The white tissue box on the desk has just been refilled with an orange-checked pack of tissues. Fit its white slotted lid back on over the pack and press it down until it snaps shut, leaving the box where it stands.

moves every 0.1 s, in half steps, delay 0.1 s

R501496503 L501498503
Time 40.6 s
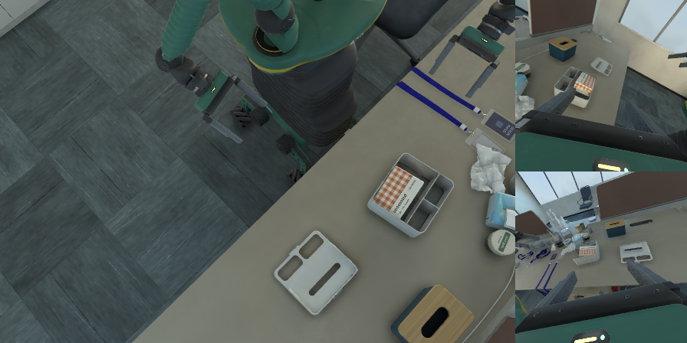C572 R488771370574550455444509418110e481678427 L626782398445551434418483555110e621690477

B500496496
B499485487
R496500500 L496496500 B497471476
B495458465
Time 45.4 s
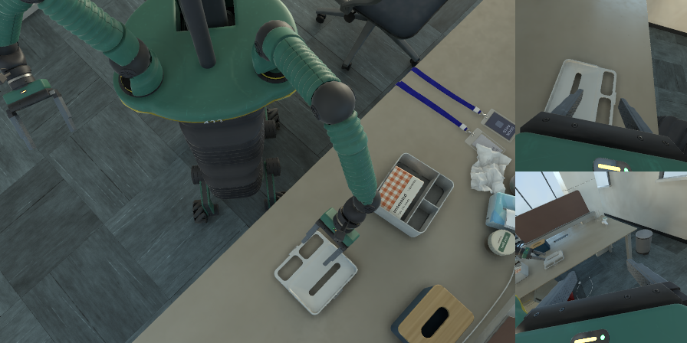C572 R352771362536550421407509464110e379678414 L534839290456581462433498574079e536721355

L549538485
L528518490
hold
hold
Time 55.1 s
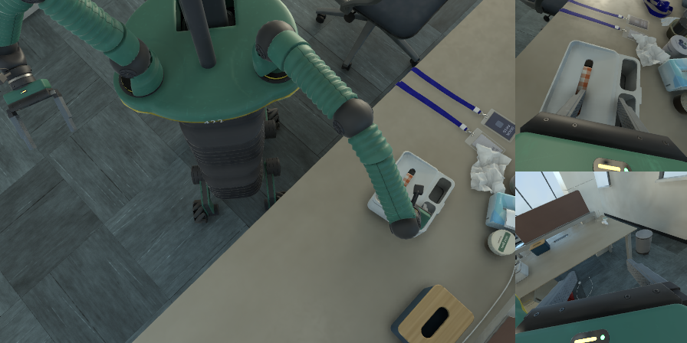C572 R352771362536550421407509464110e379678414 L607837330535582545579500439069e548740357

L499510502
L499510502
L500514500
L500518500
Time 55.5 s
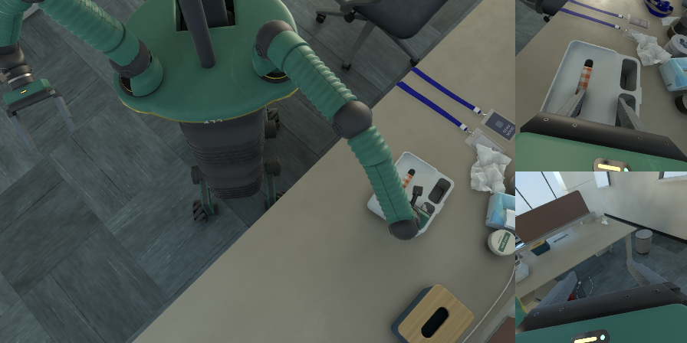C572 R351771363536550421407509464110e379678414 L607838330535582546579500439069e548742356

L499522502
L499526502
L499530502
L504502500500500500500
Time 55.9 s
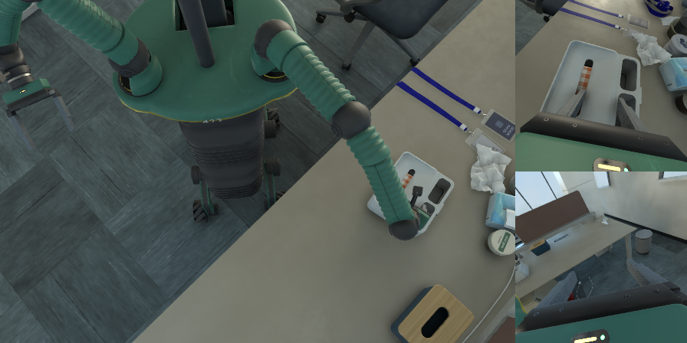C572 R351771363536550421407509464110e379678414 L607838330535582546579500439069e548743356

hold
hold
hold
L501502503
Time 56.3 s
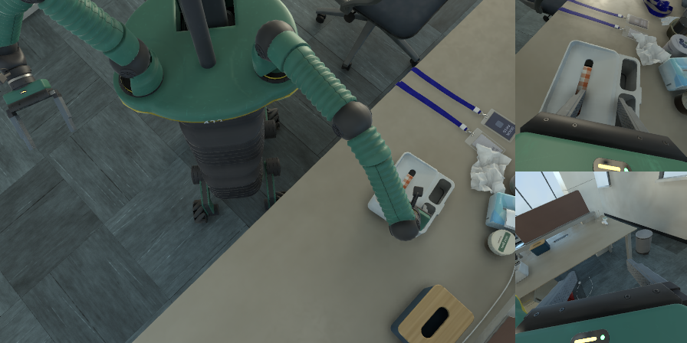C572 R352771362536550421407509464110e379679414 L607838330535582545579500439069e548742356

hold
L502498501
hold
hold
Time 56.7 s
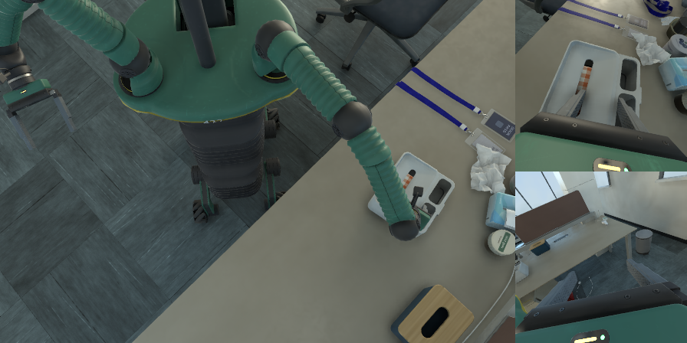C572 R352771362536550421407509464110e379679414 L607838330535582546579500439069e548742356

hold
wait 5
L499498502500500500514
L499498502500500500510
hold
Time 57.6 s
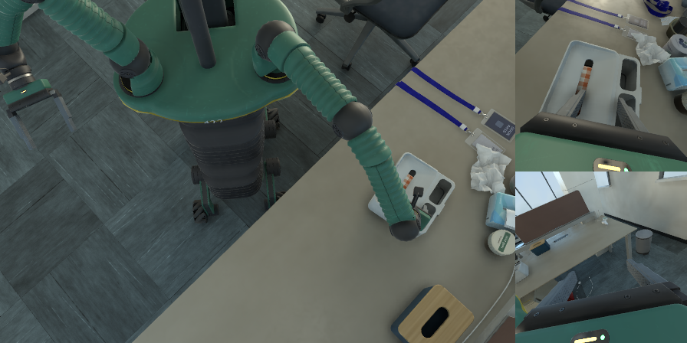C572 R352771362536550421407509464110e379678414 L607838329535582546579500439076e548742356

hold
L501490503
L501468503
L495442504
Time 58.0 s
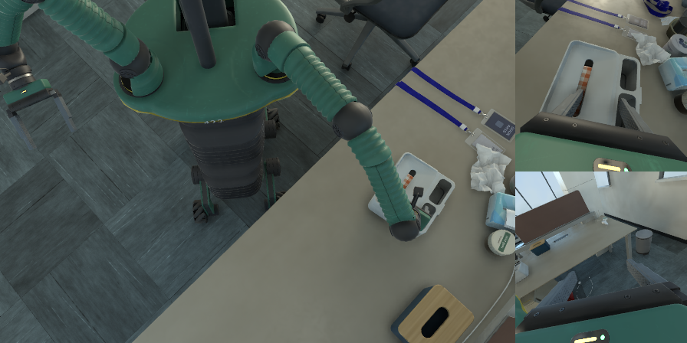C572 R352771362536550421407509464110e379679414 L607837330535582546579500439079e548740356

L477424508
L461418513
L445420518
L438430519
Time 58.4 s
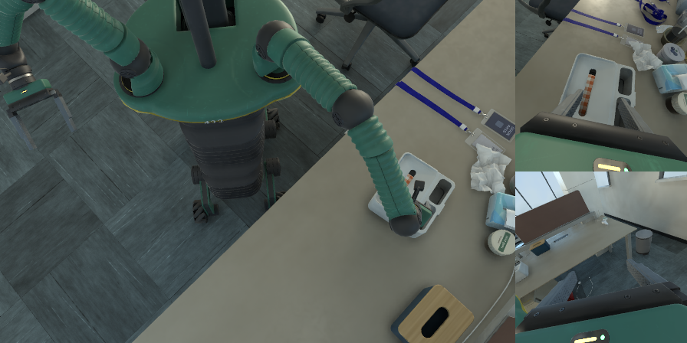C572 R352771362536550421407509464110e379678414 L602822331536582545579499438079e544723360

L445444518
L459460512
L480478508
L494492503
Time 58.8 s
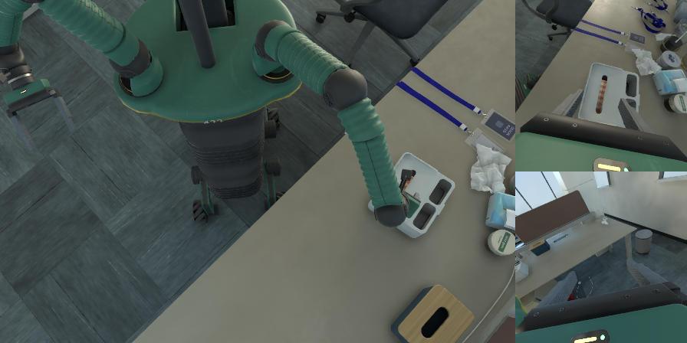C572 R352771362536550421407509464110e379678414 L592812334536582545579499438079e540713362

hold
hold
hold
hold
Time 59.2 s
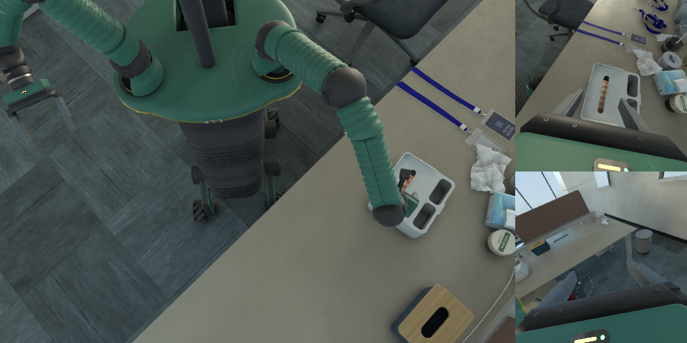C572 R352771362536550421407509464110e379678414 L592812334535582546579500439079e540713362

hold
L501498503
hold
hold
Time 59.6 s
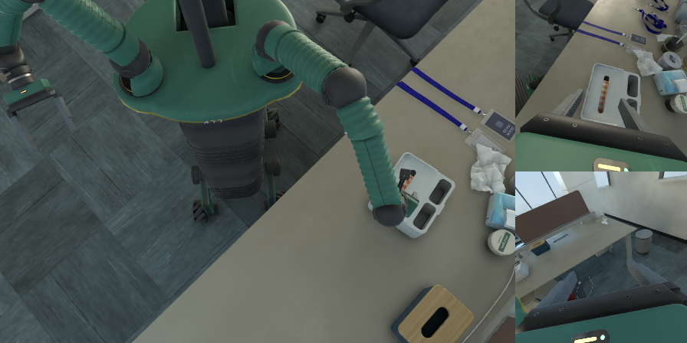C572 R352771362536550421407509464110e379678414 L592812334535582546579500439079e540713362

hold
hold
hold
hold
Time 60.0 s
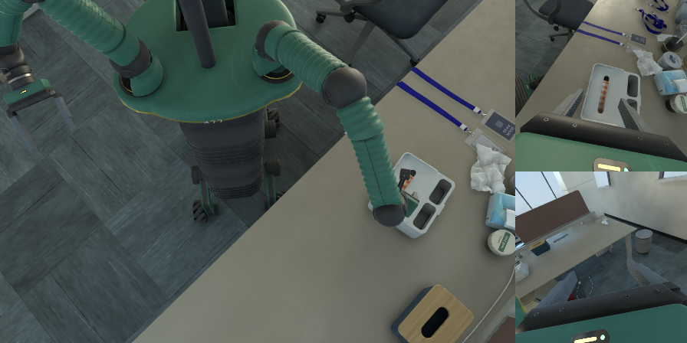C572 R352771362536550421407509464110e379678414 L592812334535582546579500439079e540713362

done
